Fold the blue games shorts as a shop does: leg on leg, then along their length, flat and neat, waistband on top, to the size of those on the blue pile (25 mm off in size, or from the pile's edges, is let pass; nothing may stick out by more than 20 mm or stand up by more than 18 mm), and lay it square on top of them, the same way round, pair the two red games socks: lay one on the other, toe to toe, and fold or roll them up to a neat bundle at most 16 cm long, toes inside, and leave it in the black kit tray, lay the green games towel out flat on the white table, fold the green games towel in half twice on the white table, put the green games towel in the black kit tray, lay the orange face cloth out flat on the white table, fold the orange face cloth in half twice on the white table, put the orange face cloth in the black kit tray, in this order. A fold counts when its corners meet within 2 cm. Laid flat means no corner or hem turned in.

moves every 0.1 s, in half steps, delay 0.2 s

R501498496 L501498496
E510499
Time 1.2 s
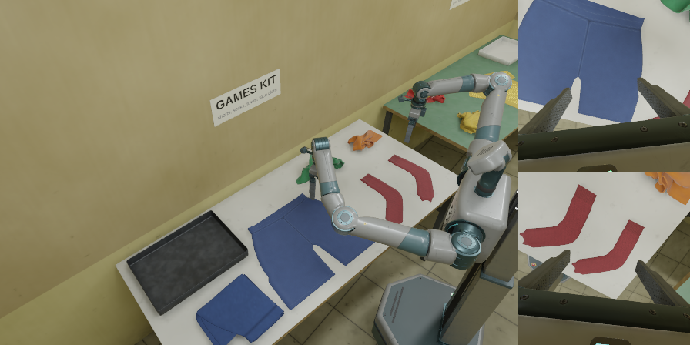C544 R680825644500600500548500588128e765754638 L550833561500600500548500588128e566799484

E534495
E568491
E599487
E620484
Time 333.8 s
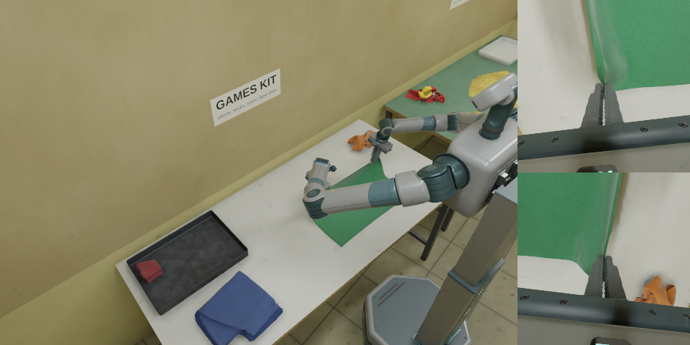C544 R643875649491599512440484579005e735799631 L551875581490599512559516421005e539782491

R541460446513500510500 L540458447513500510500
R541464446514500511500 L541464446514500511500
R541472446514500511500 L541474446514500511500
R540482447514500511500 L538484446514500511500
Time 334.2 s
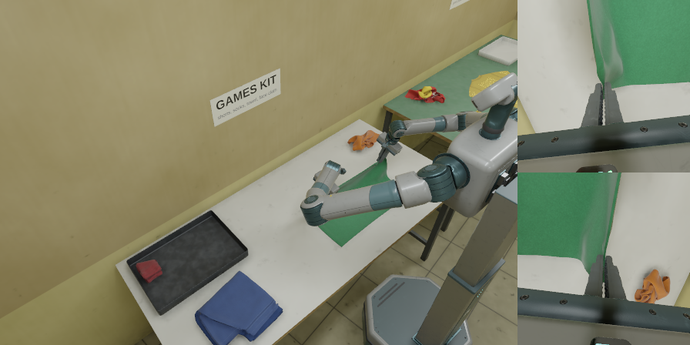C544 R648868642485597519441476577005e743799631 L556868574485597519558524423005e537781483

R539498449514500511500 L537498448514500511500
R538514451516500512500 L538512451516500512500
R536528452518500513500 L536526452518500513500
R535538451518500513500 L536538452518500513500
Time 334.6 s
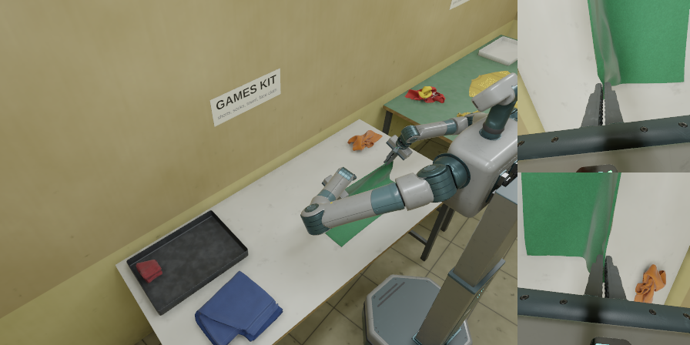C544 R655865633479594528443465575005e753800628 L562865565479594528556535425005e537782473

R534544453518500513500 L534544453518500513500
R532546454516500515500 L532548454518500513500
R534548455518500513500 L533548457518500513500
R534548458516500512500e541526456 L534548458516500512500
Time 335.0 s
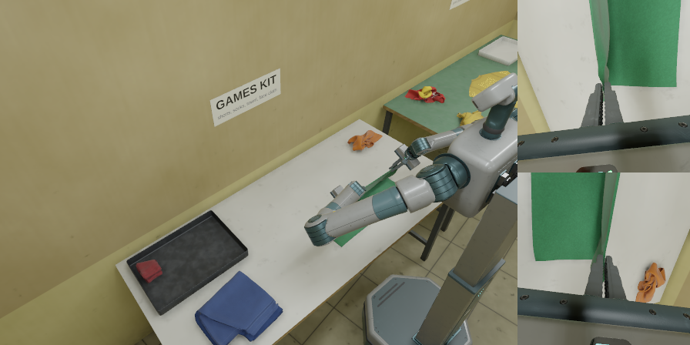C544 R660871625472589537446454571005e761805621 L568871557472589537553546429005e540788465

R533550460516500512500e538526456 L533548460516500512500
R532550461516500512500e537526455 L530550460516500512500e530540467
R530552460516500512500 L530550460516500512500
R530550460516500512500 L530550460516500512500
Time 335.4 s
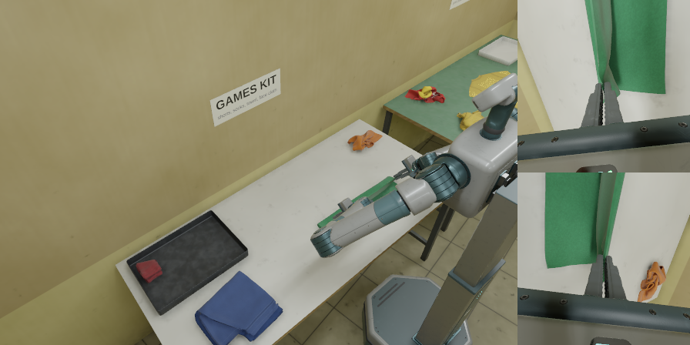C544 R666879618466583545450444566005e768810613 L573879550466583545550556434005e546796457

R529550459516500512500 L530552460514500511500
R530550460514500511500 L530550460514502511500
R528546463514500511500 L528548463513502510500
R524540468513498510500 L524542468513500510500
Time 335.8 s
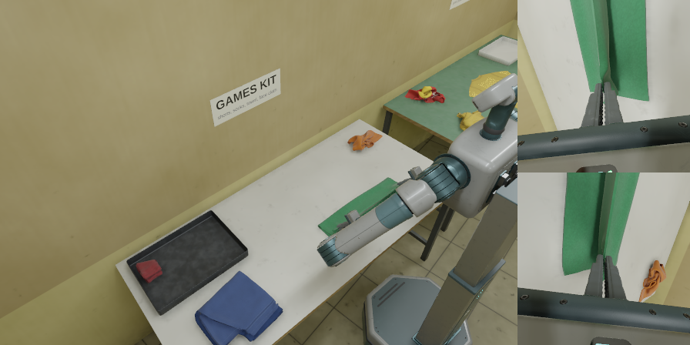C544 R671888611461576552454435560005e774815604 L578888543460576552546565440005e551803452

R518530476 L518530476510500507500
R512522484506500505500 L513520482506500505500
L507510490
hold
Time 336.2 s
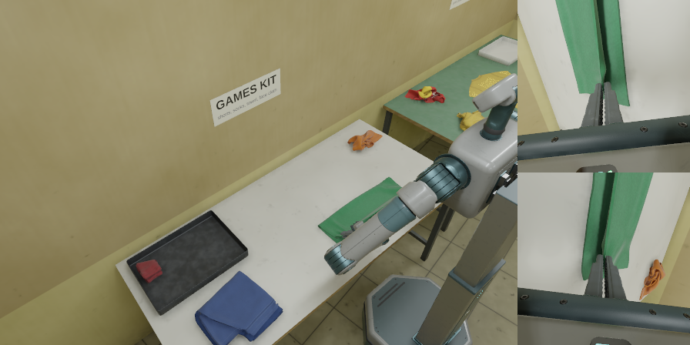C544 R675895606456569557458428555005e778818597 L582895538457569558542572445004e558809448

R502500497
hold
hold
hold
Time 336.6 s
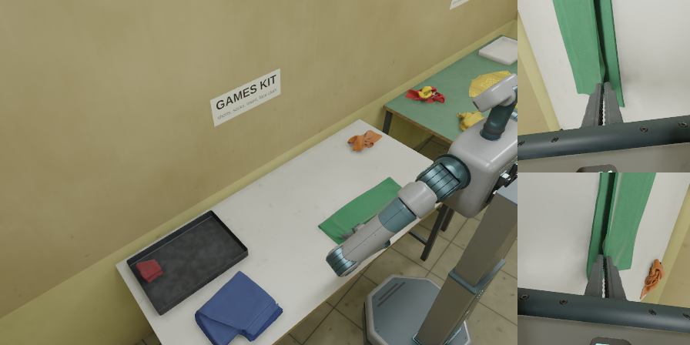C544 R675897605456568558459427554005e778819595 L583897537456568559541573445004e559810447

L504500495
R504500498 L506500492
L506500492
hold
hold
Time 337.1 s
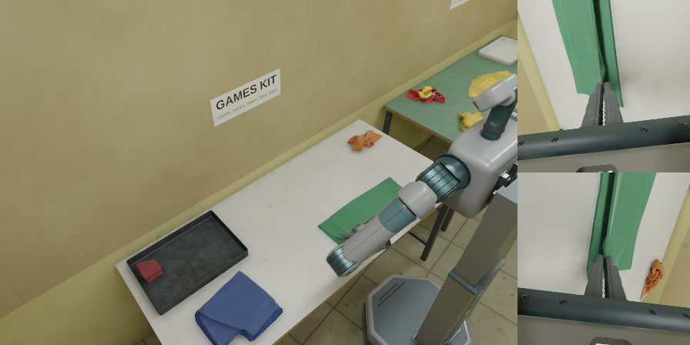C544 R676897605456568558459427554005e778819595 L584897536456568558541573445004e559810447

hold
R500498500500500500519 L501498498500500500519
hold
hold
R501500498
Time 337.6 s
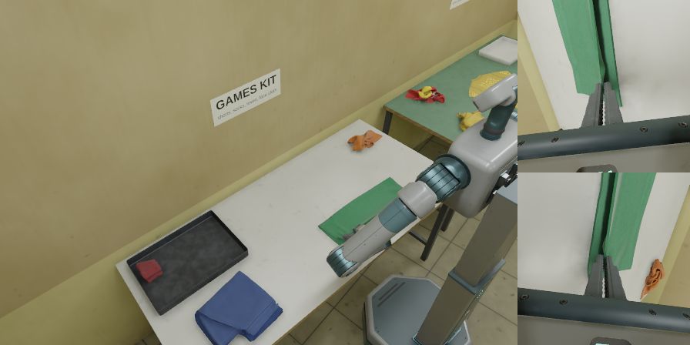C544 R676897605456568558459427554013e778819595 L584897536456568558541573445006e559810446

hold
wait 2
R504496495 L502498497
R506494492 L506494492
R513488482 L513488482e501498496
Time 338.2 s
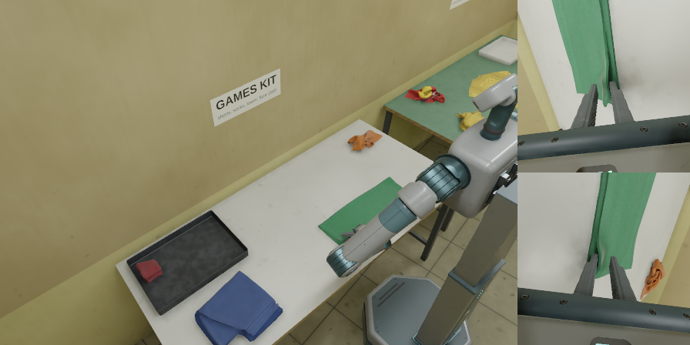C544 R676897605456568558459427554024e778819595 L584897536456568558541573445023e559810446

R522480474 L521480473e500496490
R526472469 L524474468e501494486
R524468468 L524468468
R522464471 L522464471
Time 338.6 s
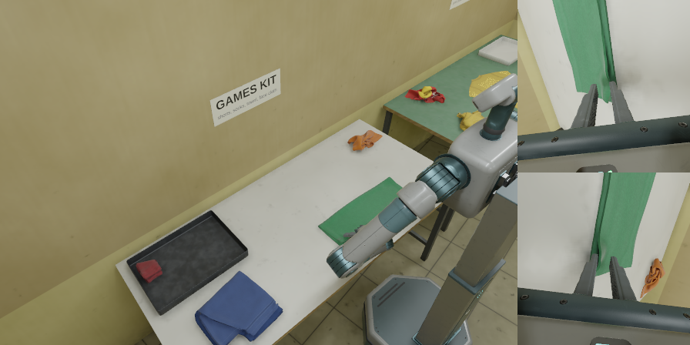C544 R678895602456568558459427554024e780819594 L586895533456568558541573445023e559809445

R519462475 L519462475
R515468481e512490504 L515468481
R510476487 L511476486
R505486494 L506486492
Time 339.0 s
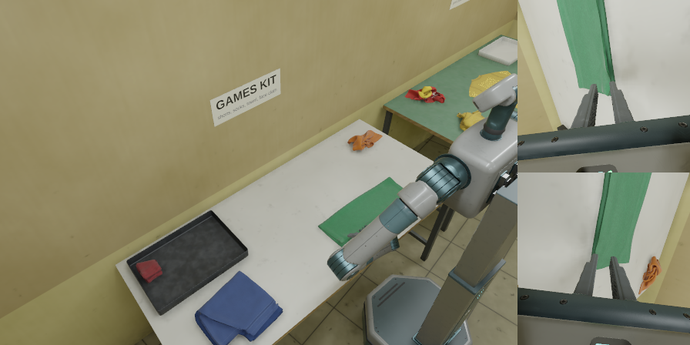C544 R682889597456568558459427554024e784817593 L590889528456569558541573445023e559808442

hold
hold
R501498498
hold
hold
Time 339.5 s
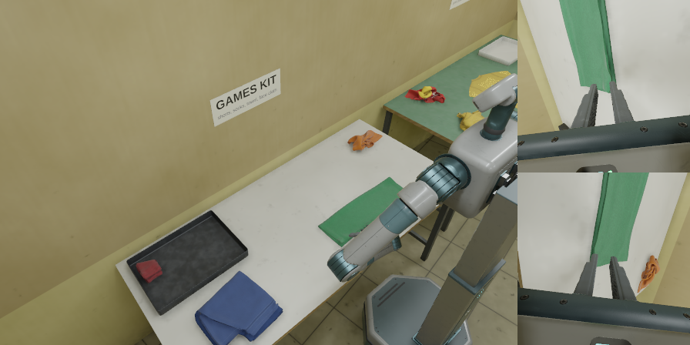C544 R682887596456568558459427554024e784816593 L590887527456568558541573445023e559807440

R504496501499502502514 L500498500498500499494
R506492505496502502500 L497500500497500498500
R513486512492506501500 L492500504492500494494
R520480520489510502500 L488502506489500492500
R527476531486512502500 L482502507484500488497
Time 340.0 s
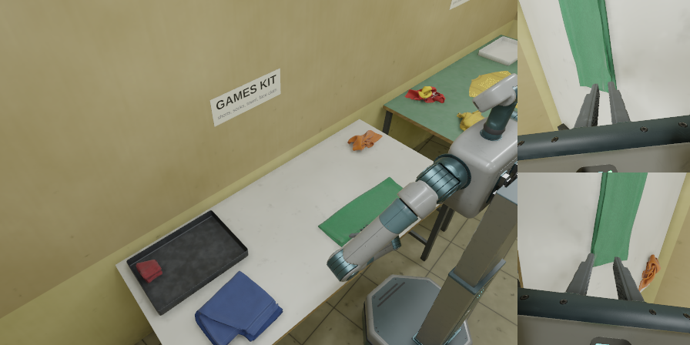C544 R683886597456569557460428556038e785815594 L590887527457570557542571444011e558806440

R531472536483514502500 L480504507481500485500
R534470541482516504500 L478504509479500484497
R534468541482516504500 L480506510478500483500
R534470544482516504500 L480506510478500483500
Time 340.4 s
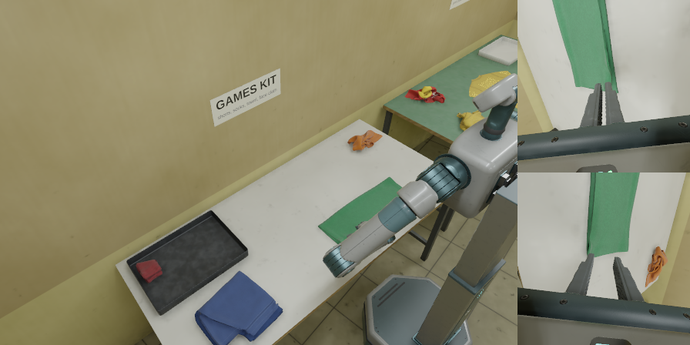C544 R688882603460574554466433566038e790808599 L586888529463579549547562437000e553802443

R536470545482516504500 L482504511478500483500
R536472548480518503500 L483504509478500483500
R537472551480518503500 L483506509478500483500
R537472553479520504500 L482510511478500483500
